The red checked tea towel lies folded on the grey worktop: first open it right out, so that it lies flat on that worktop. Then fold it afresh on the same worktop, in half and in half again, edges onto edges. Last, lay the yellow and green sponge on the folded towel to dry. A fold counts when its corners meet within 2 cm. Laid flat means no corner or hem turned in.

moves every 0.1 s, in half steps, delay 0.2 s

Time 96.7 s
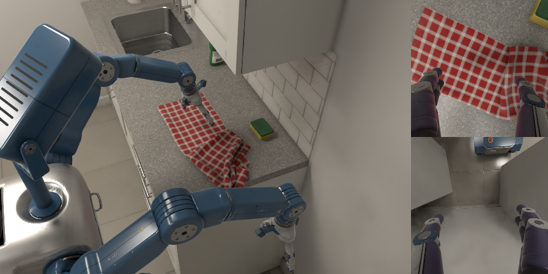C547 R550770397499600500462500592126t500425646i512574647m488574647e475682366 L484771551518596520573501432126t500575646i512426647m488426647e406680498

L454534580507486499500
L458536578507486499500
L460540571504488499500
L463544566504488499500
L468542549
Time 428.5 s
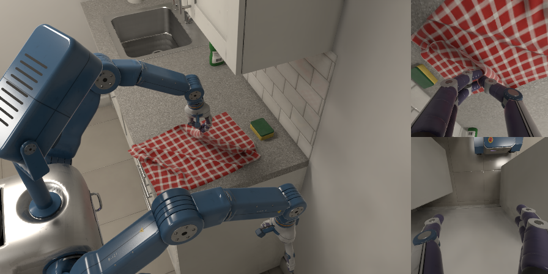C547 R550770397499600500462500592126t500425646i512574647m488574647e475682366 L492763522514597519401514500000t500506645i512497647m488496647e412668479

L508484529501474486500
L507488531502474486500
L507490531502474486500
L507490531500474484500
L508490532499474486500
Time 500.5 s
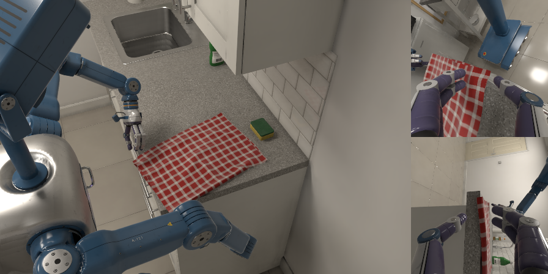C547 R477793439420517557489402514045t500468646i512530647m488530647e482714381 L423782512506574433435554553050t500534645i512468646m488467646e357689524

Lt500493502
Lt500492501i500488500m500488500
Lt500490500i500488500m500488500
Lt500489499i500488499m500488499
Lt500489499i500488499m500489499
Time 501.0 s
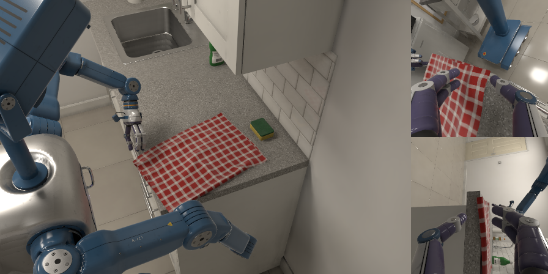C547 R478793439420517557489402514045t500468646i512530647m488530647e482714381 L423782512506574433435554553054t500525647i512454647m488454647e357689524

Lt500491499i500490499m500491499
Lm500493500
Li500495500m500495500
Li500496500m500496500
Li500496500m500496500
Li500496500m500496500
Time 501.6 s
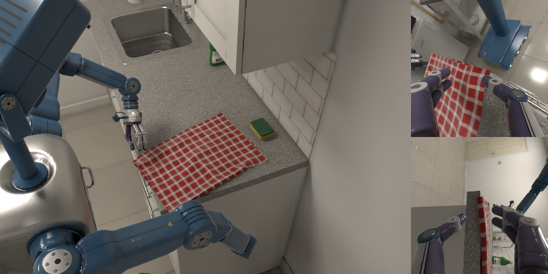C547 R478793439420517557489402514045t500468646i512530647m488530647e482714381 L423782512506574433435554553058t500512646i512437646m488437646e357689524

Li500496500m500496500
R486496501 L476494496i500496500m500496500
R478498508 L476504499i500496500m500496500
R470498514 L477514500502498499500i500496500m500496500
R467498519 L479520499i500496500m500496500
R459498523 L480522498502498496500i500496499m500496499
R459498523 L483520498i500495499m500495499
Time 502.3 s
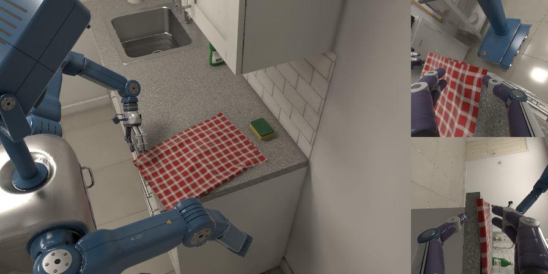C547 R473794442420517557489402514045t500468646i512530647m488530647e481713383 L423787512507574433435554553065t500512646i512431646m488431646e361687524

R465498518 L485518497502498499500i500495499m500495499
R474496513 L488514494502498499500
R484496505 L488504494i500496499m500496499
Li500496499m500496499
Li500496499m500496499
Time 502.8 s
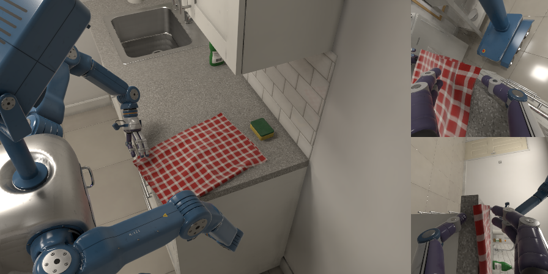C547 R467794446419517557489402514045t500468646i512530647m488530647e479712387 L423794512510574434436556553071t500512646i512424645m488424645e368687525

Li500496499m500496499
Li500496499m500496499
Lt500500499m500497499
Lt500499499
R493494498 L487488497
Lt500499499
Lt500499499
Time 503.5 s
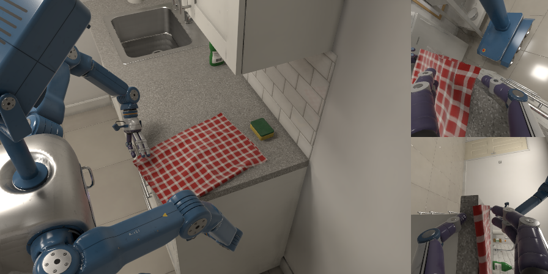C547 R467794446420517557489402514045t500468646i512530647m488530647e479712387 L423794512510574434436556553077t500512645i512417643m488418643e368687525

Lt500499499
hold
Rt500505500i500495500m500495500 L487496497t500499500
L486506496503498500500
Rt500505500i500495500m500495500 L489514493
Rt500505500i500495500m500495500 L490518490502498499500
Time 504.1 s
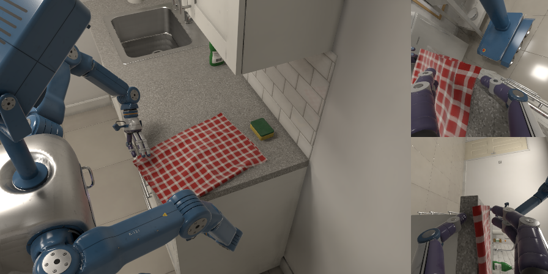C547 R466794446420517557489402514041t500470646i512528647m488528647e479712387 L423794512510574434436556553076t500510644i512417643m488418643e369687525

Rt500505500i500495500m500495500 L493516488
Rt500505500i500495500m500495500 L495510484
Rt500505500i500495500m500495500 L498502478
Rt500505500i500495500m500495500 L498494476
Rt500505500i500495500m500495500 L498490476
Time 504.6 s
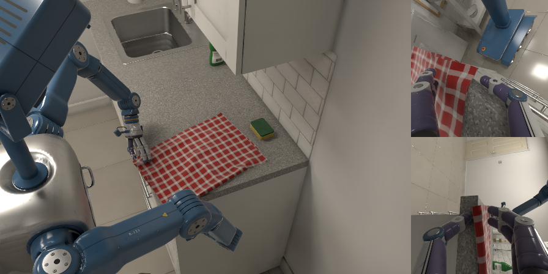C547 R467794446420517557489402514026t500478646i512521647m488521647e479712387 L424800510511575435436556553075t500510644i512417643m488418643e376687525

Rt500505500i500495500m500495500 L497488477
Rt500505500i500495500m500495500 L495488481
Rt500505500i500495500m500495500 L493488488
Rt500505500i500494500m500494500 L489488493
Rt500505500i500494500m500494500 L489488496
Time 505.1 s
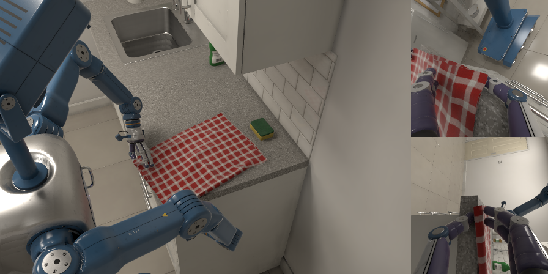C547 R467794446420517557489402514012t500485646i512514647m488514647e479712387 L426800504511575435436556553075t500510644i512417643m488418643e377686524

Rt500505500i500494500m500494500
Rt500505500i500494500m500494500
Rt500505500i500494500m500494500
Rt500506499i500493499m500493499 L487492500
Rt500503498i500496498m500496498
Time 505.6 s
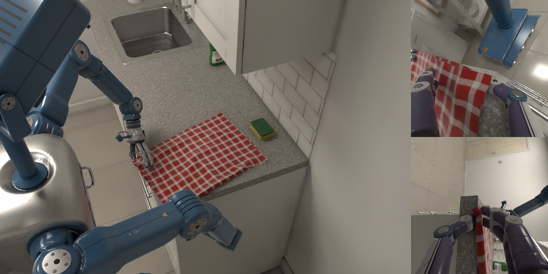C547 R467794446420517557489402514000t500491646i512508648m488507648e479712387 L427800504511575435436556553075t500510644i512417643m488418643e377686524

Rt500510496i500491496m500491496
Rt500516492i500486493m500486493
Rt500520490i500484492m500483492 L486484498
L486476498
Ri500485493 L486470498
L483468498500500503500
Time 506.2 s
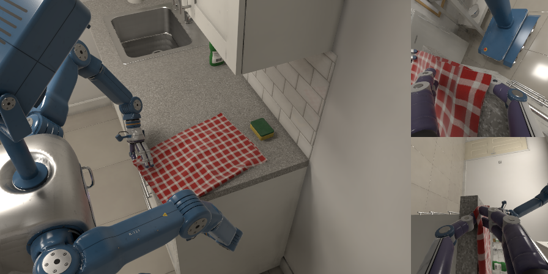C547 R467794446420517557489402514000t500492646i512506647m488507648e479712387 L427798504511575435436556553075t500510644i512417643m488418643e375685524

L483466498
L485464497498502504500
L487466497
L489468496
L489472496498500504500
